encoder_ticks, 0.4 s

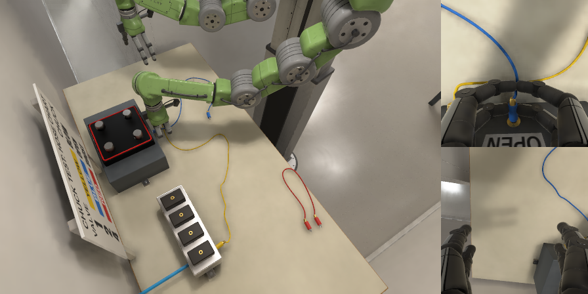R joints 36 -31 95 53 108 161 -18, 376 -417 187, 0 0 -100, 0 100 0, 126, tips 18 -74 147, 18 74 147, -18 74 147, -18 -74 147. L joints -40 33 5 63 135 126 72, 488 -142 35, 0 0 -100, 23 97 0, 0, tips 18 8 131, 18 -4 131, -18 -14 130, -18 10 129. Torso joints 779. Base. Camera 700 440 895, -34 -38 -86, -76 65 1
2461,1693,3132,2655,3280,3883,1843,126,18,-74,147,18,74,147,-18,74,147,-18,-74,147,1596,2426,2102,2763,3588,3484,2867,0,18,8,131,18,-4,131,-18,-14,130,-18,10,129,779,0,0,2048

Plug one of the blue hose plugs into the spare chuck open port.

2459,1696,3130,2653,3280,3882,1845,126,18,-74,147,18,74,147,-18,74,147,-18,-74,147,1602,2437,2098,2752,3592,3477,2869,0,18,-4,123,18,13,119,-18,3,120,-18,-3,122,779,0,0,2048
